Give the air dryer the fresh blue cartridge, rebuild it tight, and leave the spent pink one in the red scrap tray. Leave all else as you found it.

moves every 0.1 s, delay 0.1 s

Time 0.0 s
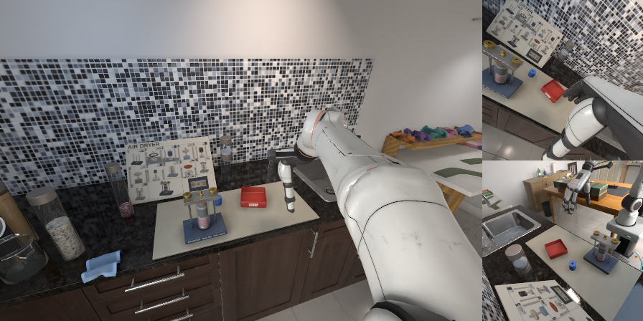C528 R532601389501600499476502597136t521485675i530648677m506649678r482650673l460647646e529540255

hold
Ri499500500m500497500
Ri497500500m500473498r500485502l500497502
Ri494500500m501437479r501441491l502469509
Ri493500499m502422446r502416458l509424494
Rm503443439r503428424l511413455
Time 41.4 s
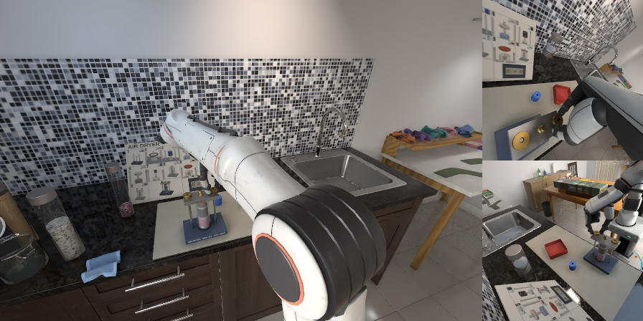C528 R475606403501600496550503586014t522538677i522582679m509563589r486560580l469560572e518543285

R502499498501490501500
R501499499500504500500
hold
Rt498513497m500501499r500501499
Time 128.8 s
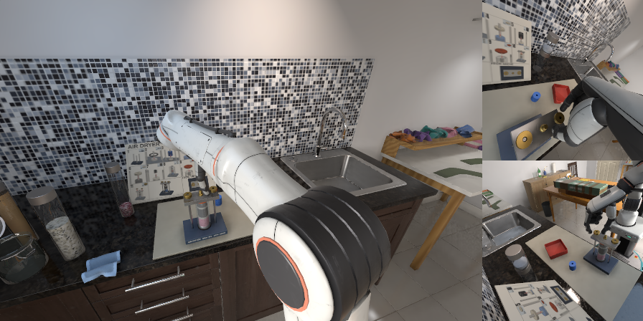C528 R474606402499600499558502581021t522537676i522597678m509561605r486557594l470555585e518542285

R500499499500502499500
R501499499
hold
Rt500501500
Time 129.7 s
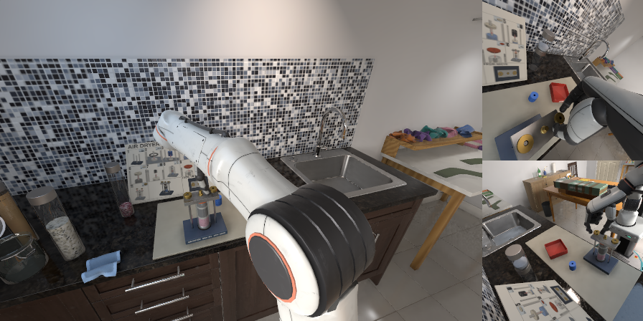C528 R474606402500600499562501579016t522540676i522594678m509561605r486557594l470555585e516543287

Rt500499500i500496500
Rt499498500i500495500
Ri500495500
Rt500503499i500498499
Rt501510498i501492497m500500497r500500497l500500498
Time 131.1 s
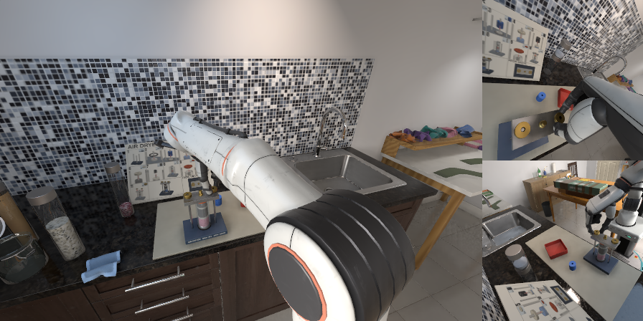C528 R473606402501600497526502596011t521543676i522588677m509562594r487558584l470557576e523541279

R502499498501466501500
R502499499500469502500m500501497r499501497
R502499499500471502500m500502498r500502498l500501499
R502499499501472501500
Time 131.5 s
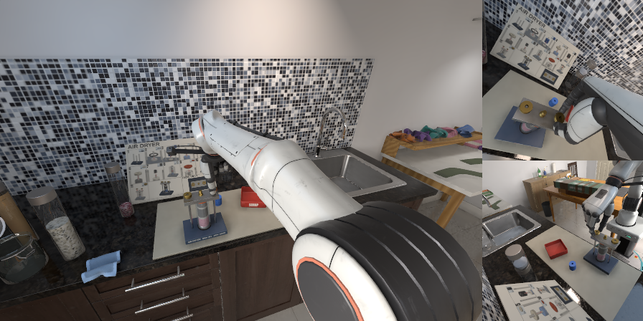C528 R473606402502600498477503597011t521543676i522588677m510562590r486558581l469558573e527540276

R502499499500473501500
R502499499500472502500r499502499
R502499499500472502500
R502499499500471501500
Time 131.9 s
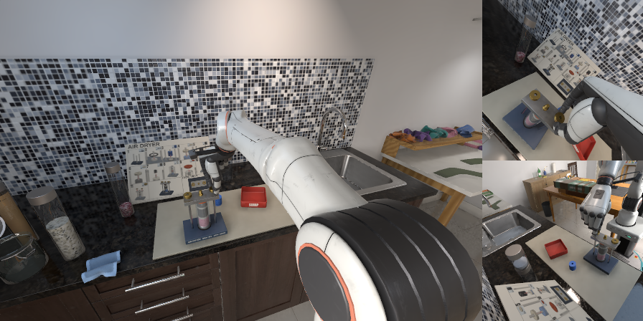C528 R473606401503600500438502579011t521543676i522588678m510563589r486560579l469559572e527541279

R501499500499471501500
R501499500499468501500
R501499500499466501500
R502499500499466501500
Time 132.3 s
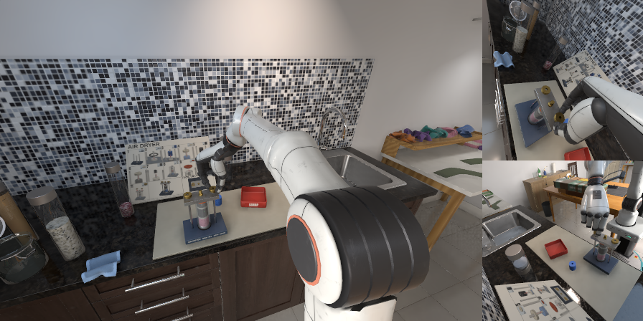C528 R473606401503600501412502548011t522543676i522588678m510563589r485561579l469559572e526542288

R502499500498467501500
R501499500498470500500
R501500500498475500500
R501500499498484500500
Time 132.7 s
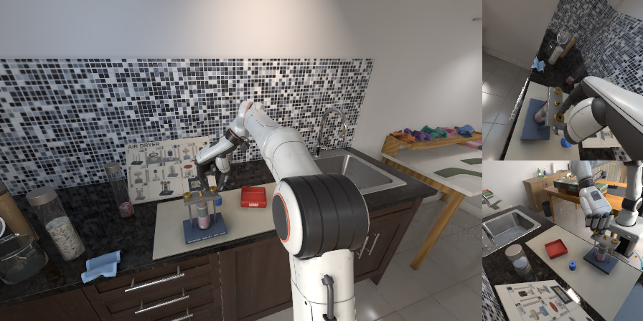C528 R473605401502600502400502495011t522543676i522588677m510563589r485561579l469559572e524550307

R501500499499491500500
R501499499499496500500
hold
hold
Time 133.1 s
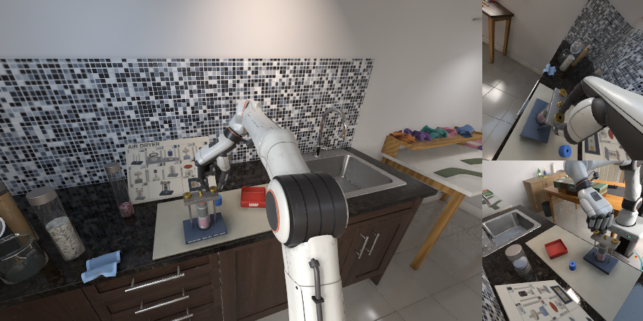C528 R473605401501600502401501483011t521543676i522588678m510563589r485561579l469559572e523552310

Rt501513496i502486496
Rt500505499i501494499
Rt500499500i500501500
Ri500501500
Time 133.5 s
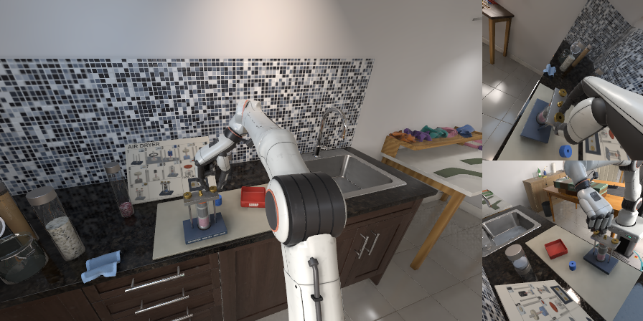C528 R473605401501600501401501483012t521543676i522589678m510563589r485561579l469559572e523552310

Rt500498500i500501500
Rt500498500i500502500
Rt500495500i500504500m500500501r500500501l500500501
Ri499505500m500499507r500499502l500500504
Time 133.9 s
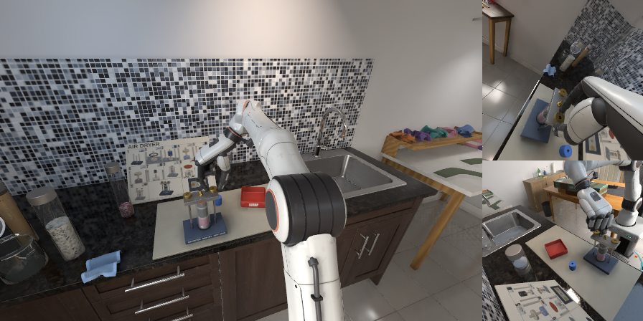C528 R473606401501600501401501483016t521540676i522591678m510563590r485561579l469559572e523552310

Rm500499506r500497509l500499505
Ri500502500m499499511r500498506l501497508
Rr501496506l501498505
R501499499500503500500m499500507r500498505
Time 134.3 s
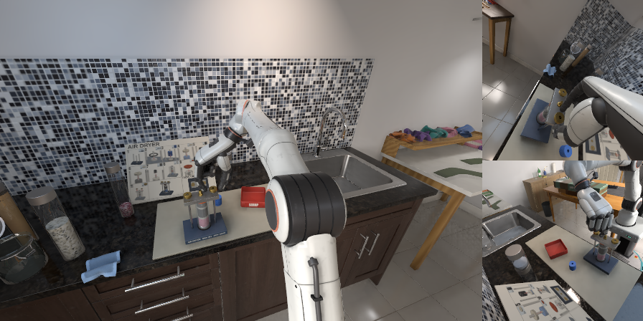C528 R473606401501600501401501483021t521537676i521597678m509562599r486558587l469557579e523552310

R501499499500508500500l501500502
R501499499500516500500m500500503r500500503l500500502
R501499499501524500500r500501502l500500502
R501498499501532500500m500500502r500501502l500499502
